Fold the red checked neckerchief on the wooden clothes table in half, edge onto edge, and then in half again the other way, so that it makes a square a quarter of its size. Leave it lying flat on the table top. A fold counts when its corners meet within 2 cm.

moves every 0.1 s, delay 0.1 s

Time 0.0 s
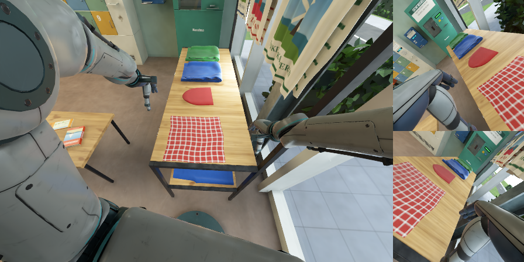C552 R561614327500600500504500600093t515490622i521603619m504605623r487605619l472601598e557504244 L453591365501600500496500400093t515510622i521397619m504395623r487394619l472398598e466504266

hold
R500497500e500497500 L500497500
R500491500e500491500 L500491500e500491500
R500483500e498483500 L500482500e500483500
R500476500e492479499 L500476500e501479499
R500472500e491477497 L500473500e502478498
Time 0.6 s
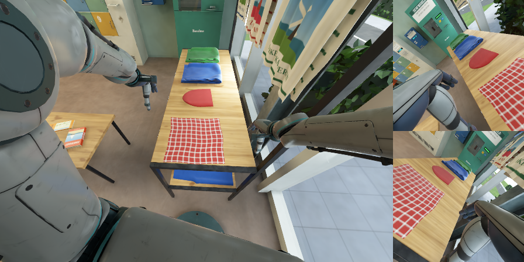C552 R561614327500600500504500600093t515490622i521603619m504605623r487605619l472601598e555505244 L453590365501600500496500400093t515510622i521397619m504395623r487394619l472398598e466506266

R500475500e495478498 L499475500e501478499
R500479500e498479500 L500479500e500479500
R500483500e505480502 L500483500e499479501
R500490500e515484503 L500490500e498482503
Re512492503
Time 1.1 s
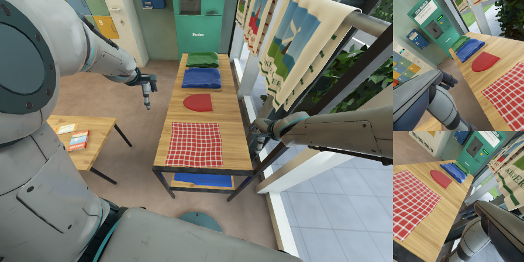C552 R561613327501600500504500600093t515490622i521603619m504605623r487605619l472601598e554505243 L453590365501600500496500400093t515510622i521397619m504395623r487394619l472398598e467506266

hold
hold
hold
hold
R499500497501497500500t500512500i500489503m500488500r500488500l500492504 L500501501t500488500i500511503m500512500r500512500l500508504
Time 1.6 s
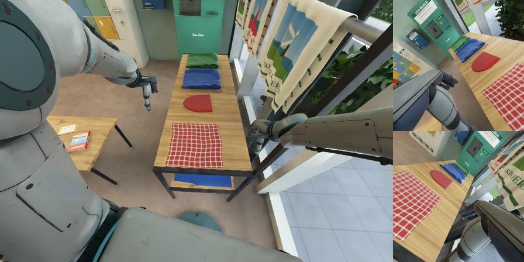C552 R561614327500600500504500600093t515490622i521603619m504605623r487605619l472601598e557504244 L453591365501600500496500400093t515510622i521397619m504395623r487394619l472398598e467504267

R497500495502493499500 L500503503501500501500
R496500492503489499500t500511500i500490503m500489500r500490499l501492504 L500506504502500502500t500489500i500510503m500511500r500510499l500508504
R495500490505486500500t500512500i500491502m500489500r500490499l501494503e550509484 L499508504502500503500t500488500i500508502m500511500r500510499l501506503
R493500488505484500500t500511500i500484501m500488500r500489500l500493503e554515481 L499509504503500503500t500489500i500516501m500512500r500512500l501507503
R492500487505484500500t500509500i500488501m500488500r500487500l500491503e557522480 L499510505503501503500t500491500i500512501m500512500r500513500l500510503
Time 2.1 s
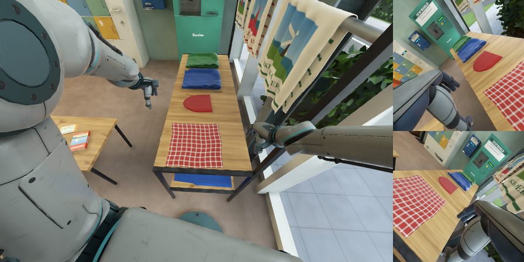C552 R558614323501600507483494598061t515509622i521585623m504586623r488587619l472589604e580508237 L452594367497600503496503400062t515491622i521414623m504414623r488413619l472410604e465505269

R492500486505483500500t500506500i500491500m500488500r500488500l500489503e559530479 L498510506503501503500t500494500i500510500m500512500r500512500l500511503
R493501487505483500500t500505500i500494500m500495500r500495500l501490502e559539478 L498510506503501503500t500495500i500506500m500505500r500505500l500510502
R493501487505483501500t500505500m500496500r500496500l500495501e555548477 L499511506503501502500t500495500m500504500r500504500l500502501
R492502486504482503500t500506500l500497501e550556477 L499512506502501502500t500494500l500503501
R492502486503482504500t501504499i500495499m500496499e543562478 L498512505502502503500t500496499i500505499m500504499
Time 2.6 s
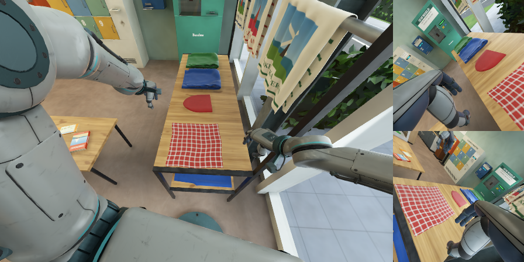C552 R553615315495599515453484587041t515518622i521574623m504575623r488575619l472577607e611531224 L451600371493599508493508401041t515482622i521426623m504425623r488425619l472421607e460505273

R492503487503483505500t500500499i500500499m500499500e535566479 L498513505503503503500t500499500i500500499m500501500
R491503487502483507500t500501500i500501500e525566482 L498514505503503502500t500499500i500499500
R490504487501483509500e518568484 L498515505502503502500
R490505487500485511500e510563488 L499517504501504502500
R491507488500487513500e504547491 L500518502501505501500
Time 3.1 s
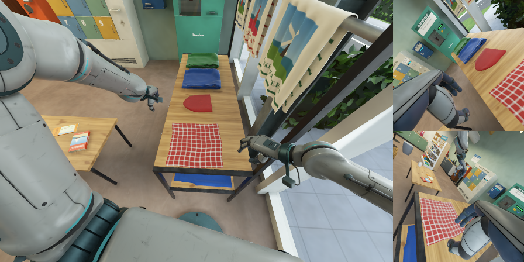C552 R548617308476596514432473568038t515521622i521574623m504574623r488575619l472576607e624566215 L450608374489599513487511401039t515480622i521426623m504426623r488425619l472424607e448507279

R491510489499489514500e502524495 L501520500502506500500
R490512490498492516500e500508499 L500523497502506500500
R488516493497497517500e500503502 L502528493502507499500e477509507
R488521495498503516500e501499505 L505532489503508498500e444527511
R489527499499510511500e501496507 L509537482504508496500
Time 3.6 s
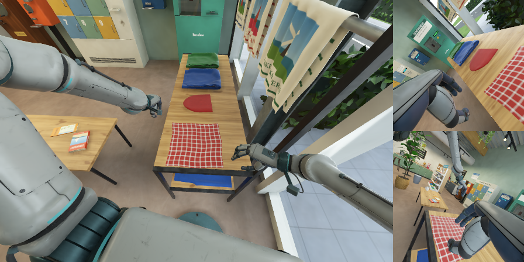C552 R541624303447585508437455563038t515521622i521574623m504574623r488575619l472576607e624573214 L451621371492598518475515404038t515479622i521426623m504426623r488425619l472424607e426515285

R487529504500515504500 L508537477505506495500
R487531507500516497500 L509535474506505495500
R491529509499515492500 L511529474506504495500
R493528511498514489500 L512528474506503495500
R492526513497513487500 L511527474506504495500
